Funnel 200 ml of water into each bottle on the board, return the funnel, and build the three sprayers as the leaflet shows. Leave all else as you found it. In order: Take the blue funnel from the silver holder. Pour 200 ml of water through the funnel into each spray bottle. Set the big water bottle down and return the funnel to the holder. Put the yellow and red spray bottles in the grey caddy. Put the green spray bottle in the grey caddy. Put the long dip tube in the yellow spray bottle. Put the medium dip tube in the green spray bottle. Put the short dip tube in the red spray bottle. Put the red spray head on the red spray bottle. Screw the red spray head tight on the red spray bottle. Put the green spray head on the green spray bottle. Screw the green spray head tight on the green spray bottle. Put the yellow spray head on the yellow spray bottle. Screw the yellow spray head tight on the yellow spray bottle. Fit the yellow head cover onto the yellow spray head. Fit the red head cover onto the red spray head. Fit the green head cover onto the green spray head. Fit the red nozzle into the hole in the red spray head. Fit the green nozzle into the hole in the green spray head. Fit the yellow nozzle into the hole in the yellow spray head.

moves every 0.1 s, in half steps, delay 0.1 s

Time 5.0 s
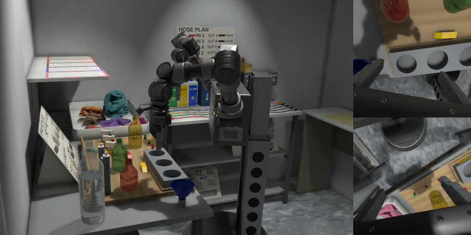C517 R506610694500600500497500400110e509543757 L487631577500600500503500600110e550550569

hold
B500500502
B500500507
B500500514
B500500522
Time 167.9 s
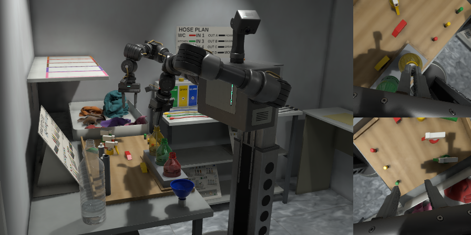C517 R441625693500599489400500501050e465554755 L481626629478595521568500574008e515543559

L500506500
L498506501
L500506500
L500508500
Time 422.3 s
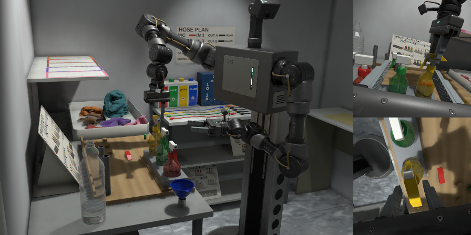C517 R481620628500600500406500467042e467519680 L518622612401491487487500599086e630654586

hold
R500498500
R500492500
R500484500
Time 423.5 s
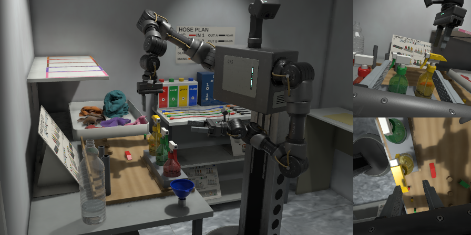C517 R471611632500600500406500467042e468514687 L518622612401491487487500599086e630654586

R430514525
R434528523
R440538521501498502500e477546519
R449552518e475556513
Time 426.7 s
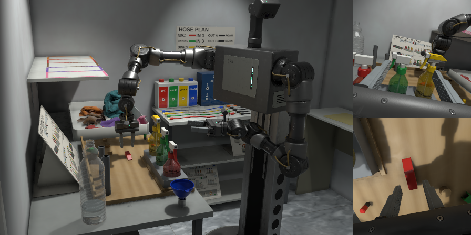C517 R444661640500600499406500465042e455555690 L518622612401491487487500599086e630654586

hold
hold
hold
hold
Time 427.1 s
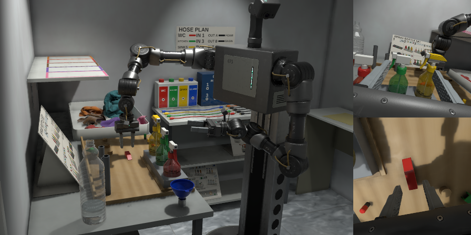C517 R445661640500600499406500465042e455555690 L518622612401491487487500599086e630654586

hold
hold
hold
hold
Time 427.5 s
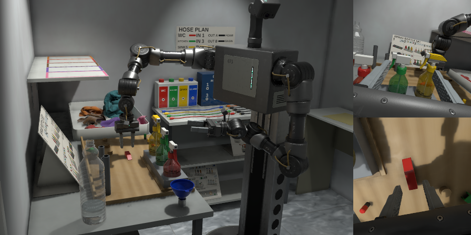C517 R445661640500600499406500465042e455555690 L518622612401491487487500599086e630654586

hold
hold
hold
hold
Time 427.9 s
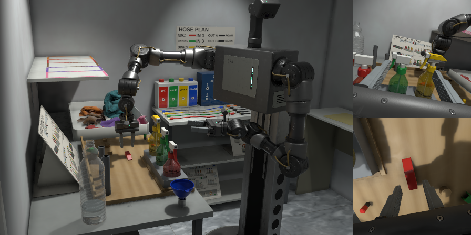C517 R445661640500600499406500465042e455555690 L518622612401491487487500599086e630654586

hold
hold
hold
hold
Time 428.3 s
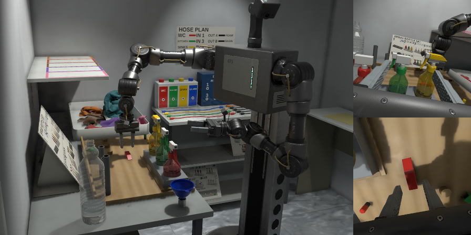C517 R445661640500600499406500465042e455555690 L518622612401491487487500599086e630654586

hold
hold
R500504500
R502508499500500500497
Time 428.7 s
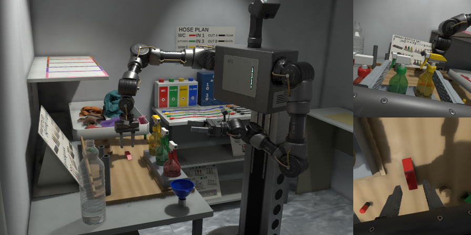C517 R444661640500600499406500465042e455555690 L518622612401491487487500599086e630654586

R502516499502500499507
R503522501502500499505
R504530501
R504532499500502500505
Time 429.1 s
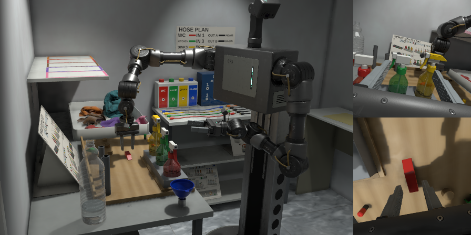C517 R445664641500600501406500465037e455558689 L518622612401491487487500599086e630654586

R501532497
R502526499
R502520499
R500512500
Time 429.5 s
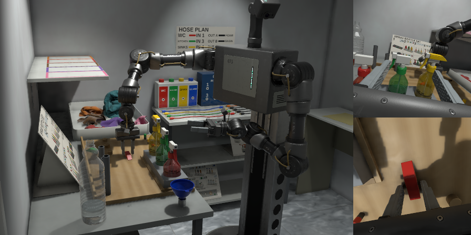C517 R445670640500600501406501466034e455562687 L518622612401491487487500599086e630654586

R500506500
hold
hold
hold
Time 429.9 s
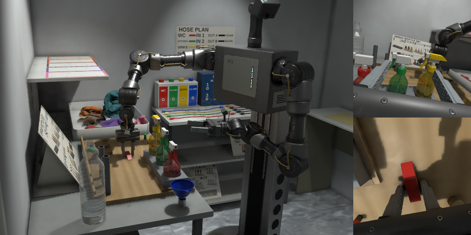C517 R445672640500600500406500466034e455563687 L518622612401491487487500599086e630654586

R500498500500500500466
hold
hold
hold
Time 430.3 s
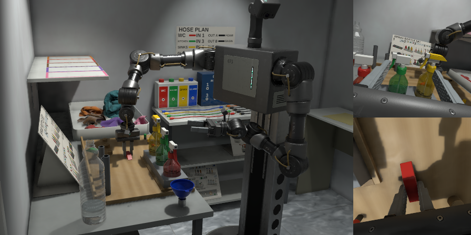C517 R445671640500600500406500466021e455563687 L518622612401491487487500599086e630654586

R500500500
hold
hold
hold
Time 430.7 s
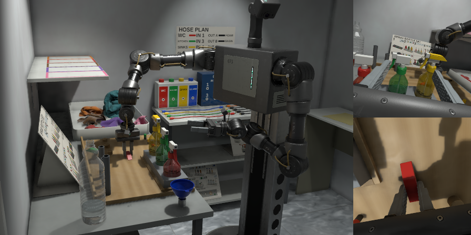C517 R445671640500600500406500466021e455563687 L518622612401491487487500599086e630654586

hold
hold
hold
hold
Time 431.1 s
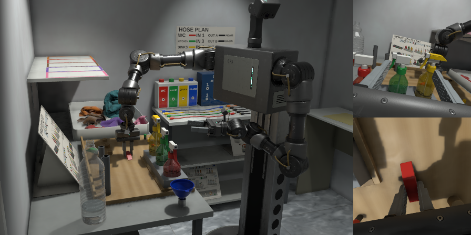C517 R445671640500600500406500466021e455563687 L518622612401491487487500599086e630654586

hold
hold
hold
hold
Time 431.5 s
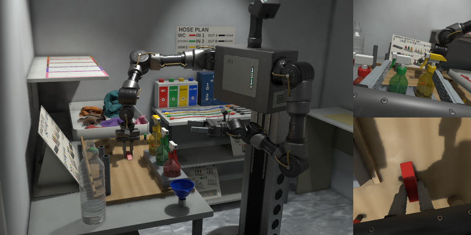C517 R445671640500600500406500466021e455563687 L518622612401491487487500599086e630654586

hold
hold
hold
hold
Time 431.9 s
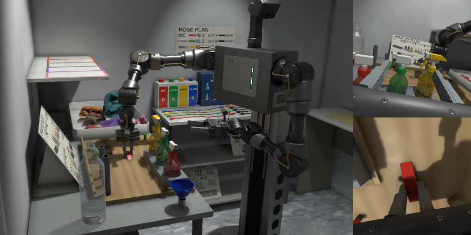C517 R445671640500600500406500466021e455563687 L518622612401491487487500599086e630654586

hold
hold
hold
hold
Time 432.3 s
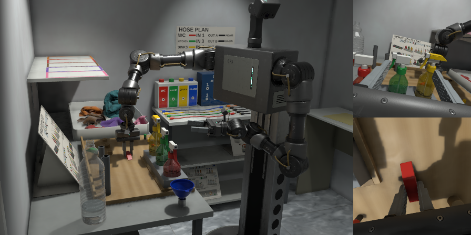C517 R445671640500600500406500466021e455563687 L518622612401491487487500599086e630654586

hold
hold
hold
hold
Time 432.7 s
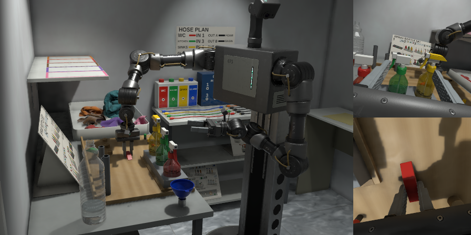C517 R445671640500600500406500466021e455563687 L518622612401491487487500599086e630654586

hold
hold
hold
hold
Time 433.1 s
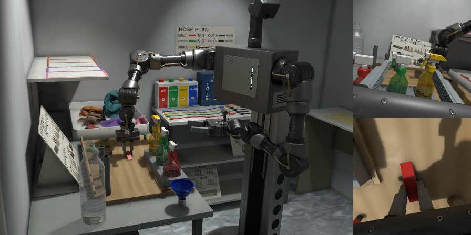C517 R445671640500600500406500466021e455563687 L518622612401491487487500599086e630654586

hold
hold
hold
R500496500
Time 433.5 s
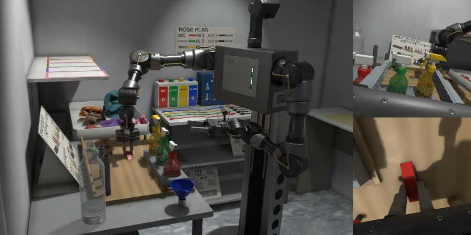C517 R445671640500600500406500466021e455563687 L518622612401491487487500599086e630654586

R500492500500502500500
R500486500498506501500
R498478501498508501500
R496470501500510500500
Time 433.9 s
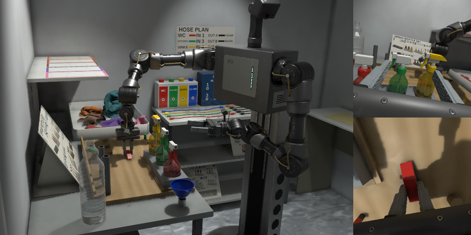C517 R445669640500600500405500469021e455562688 L518622612401491487487500599086e630654586

R497466499500512500500
R500462494500518500500
R503458490500522500500
R505458485500526500500
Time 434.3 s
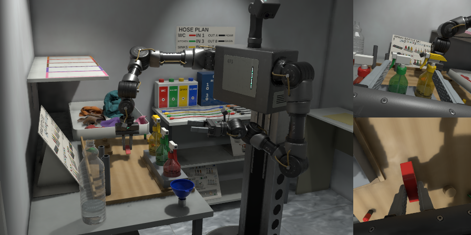C517 R445662640500600499402500479021e455558690 L518622612401491487487500599086e630654586

R506462481500528500500
R507466476500532500500
R508468476500536500500
R509468471500536500500
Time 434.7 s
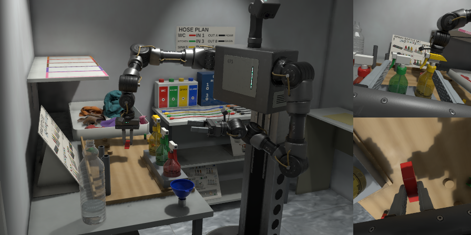C517 R446654635499600499400500503021e455554688 L518622612401491487487500599086e630654586

R509470471500538500500
R508470469500538500500
R508472469500538500500
R508470469500538500500
